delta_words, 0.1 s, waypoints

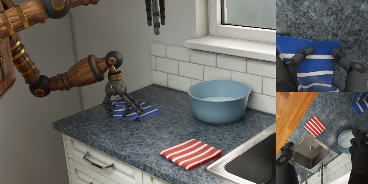R 41 272 1403, 0 100 0, 3 0 100, 126, tips 0 -75 145, 23 74 147, 0 74 147, -23 74 147. L -142 699 1703, -2 99 -12, -98 0 22, 39, tips 0 30 145, 23 -103 129, 0 -27 147, -23 -102 129. Camera 718, -3 34 94, 100 8 0

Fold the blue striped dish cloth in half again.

R right 1 away 1 L right 5 down 2 near 1 tipaway 1 close 11t500494500i500500500m500506500r500500500
